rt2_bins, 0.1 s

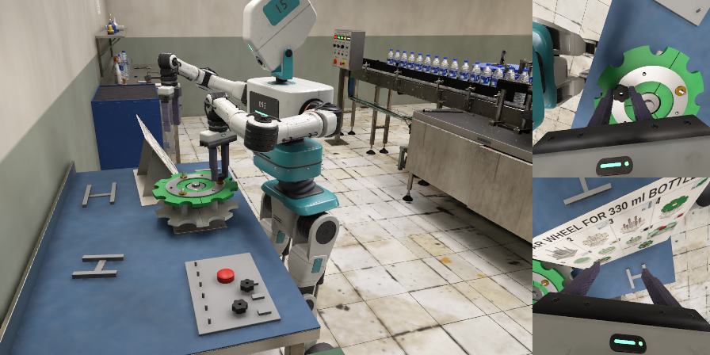R 360 -379 258, 0 0 -100, -64 -77 0, 98. L 337 30 168, 0 0 -100, 95 31 0, 38. Base. Camera 897 1263 699, -48 -79 -37, -86 52 1

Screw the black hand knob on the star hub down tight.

0 128 128 128 128 128 128 59 128 128 128 128 128 128 158 128 128 128
